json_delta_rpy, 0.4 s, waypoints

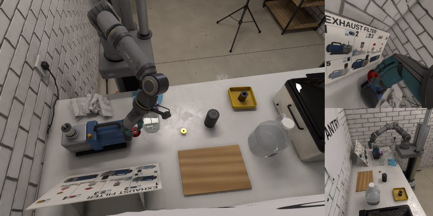R 583 71 275, 0 0 -100, 40 -92 0, 16, tips 12 23 104, 18 52 106, 3 51 105. Base. Camera 882 142 923, -51 6 -86, 14 99 -2

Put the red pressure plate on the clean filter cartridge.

{"arm": {"position": {"x": -44.7, "y": -147.7, "z": 2.1}, "rotation": {"roll": 0.1, "pitch": 0.2, "yaw": -0.5}, "grip": 0.02, "thumb": {"thumb_x": 1.3, "thumb_y": 14.1, "thumb_z": -3.8}, "index": {"index_x": -0.7, "index_y": -9.8, "index_z": -3.1}, "middle": {"middle_x": 0.3, "middle_y": -3.9, "middle_z": -1.6}}}
